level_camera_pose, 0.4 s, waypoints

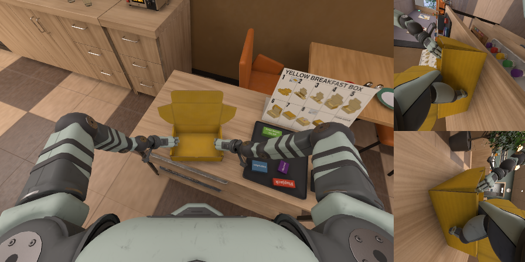R 123 776 366, 2 82 58, -100 0 3, 3, tips 13 28 104, 18 44 105, 4 44 105, -11 45 102. L -133 781 378, 7 85 52, -100 7 2, 3, tips 15 -41 104, 18 -56 105, 4 -57 104, -9 -58 102. Base. Head 0 60. Camera 1554, 0 87 50, 100 0 0
R531694342502582558400500503003t500500500i500500500m500500500r500500500 L467695344507585552400507502003t500500500i500500500m500500500r500500500 B500500500 E500500

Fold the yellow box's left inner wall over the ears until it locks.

R531694341502582558400500503000t500499500i499500500r500501500 L467695344507585551400507502000t501500500m500499500r500499500
